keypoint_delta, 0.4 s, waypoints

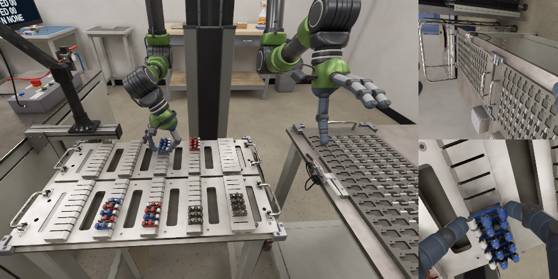R -157 455 552, -14 99 1, -98 -13 17, 59, tips 0 -27 145, 12 25 150, -12 74 147. L 272 209 334, 6 47 -88, -3 88 47, 126, tips 0 75 145, 12 -74 147, -12 -74 147. Base. Camera 512, 1 61 80, 100 -2 0

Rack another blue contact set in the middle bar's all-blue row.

R502510500483497502512500497t500502499i500497500m500500500 Li500500500m500500500 B500500500
